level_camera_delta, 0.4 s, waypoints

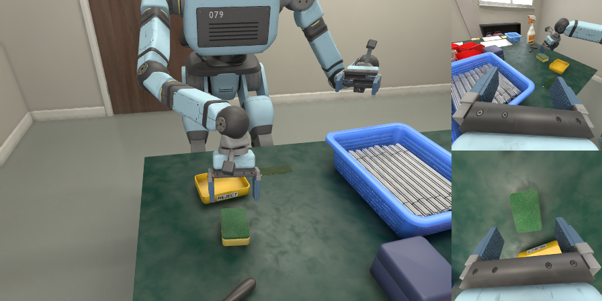R 22 508 556, 2 93 -37, -100 0 -7, 94. L 398 370 890, -50 7 -86, -85 13 50, 94. Camera 604, 0 57 82, 100 -1 0

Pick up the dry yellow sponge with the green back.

R500508497500500500500 L500500500
